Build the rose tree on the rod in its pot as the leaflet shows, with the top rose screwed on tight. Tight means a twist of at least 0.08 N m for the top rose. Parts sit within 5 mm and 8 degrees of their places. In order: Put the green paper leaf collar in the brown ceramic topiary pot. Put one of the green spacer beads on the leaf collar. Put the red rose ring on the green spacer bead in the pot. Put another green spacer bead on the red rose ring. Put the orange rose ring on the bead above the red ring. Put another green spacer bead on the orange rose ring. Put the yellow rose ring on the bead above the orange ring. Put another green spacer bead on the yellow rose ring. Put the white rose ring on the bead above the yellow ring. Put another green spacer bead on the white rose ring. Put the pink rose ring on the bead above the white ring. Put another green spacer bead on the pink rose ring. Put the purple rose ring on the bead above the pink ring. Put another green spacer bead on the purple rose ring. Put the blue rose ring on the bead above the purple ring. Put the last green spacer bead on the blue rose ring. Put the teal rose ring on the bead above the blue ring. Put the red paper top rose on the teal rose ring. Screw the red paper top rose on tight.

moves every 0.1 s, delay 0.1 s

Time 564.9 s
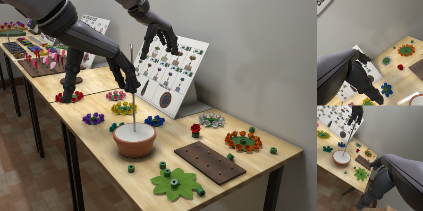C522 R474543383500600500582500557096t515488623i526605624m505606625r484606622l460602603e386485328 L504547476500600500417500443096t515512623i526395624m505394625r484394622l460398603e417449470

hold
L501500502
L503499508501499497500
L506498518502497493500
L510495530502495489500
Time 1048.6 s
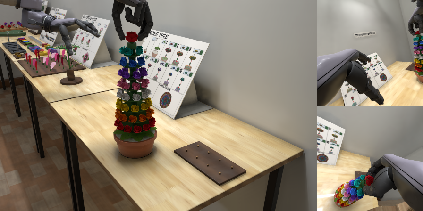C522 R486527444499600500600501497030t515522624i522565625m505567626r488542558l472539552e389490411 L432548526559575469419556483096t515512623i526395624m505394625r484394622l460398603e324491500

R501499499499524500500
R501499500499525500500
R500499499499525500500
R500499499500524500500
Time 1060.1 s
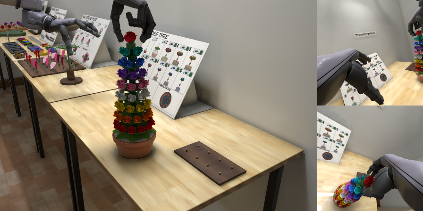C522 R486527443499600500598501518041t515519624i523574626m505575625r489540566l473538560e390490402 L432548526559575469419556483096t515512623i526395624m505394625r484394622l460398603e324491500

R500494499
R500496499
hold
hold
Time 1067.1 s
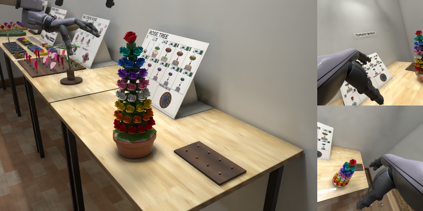C522 R460505424499600499600501491096t515488623i526605625m505606626r489540566l473538559e372489386 L432548526559575469419556483096t515512623i526395624m505394625r484394622l460398603e324491500

R500500501
hold
hold
hold
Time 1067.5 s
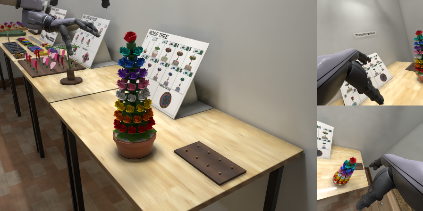C522 R460505424499600499600501491096t515488623i526604625m505606626r489540566l473538559e371489387 L432548526559575469419556483096t515512623i526395624m505394625r484394622l460398603e324491500

hold
hold
hold
hold
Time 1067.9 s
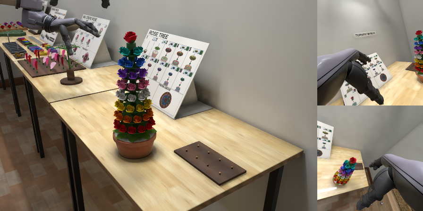C522 R460505424499600499600501491096t515488623i526604625m505606626r489540566l473538559e372489387 L432548526559575469419556483096t515512623i526395624m505394625r484394622l460398603e324491500

hold
hold
hold
hold
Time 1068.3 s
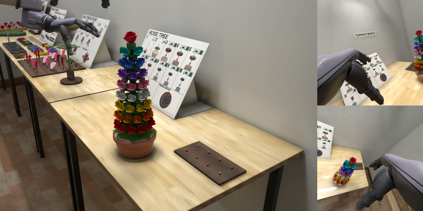C522 R460505424499600499600501491096t515488623i526604625m505606626r489540566l473538559e372489387 L432548526559575469419556483096t515512623i526395624m505394625r484394622l460398603e324491500

done
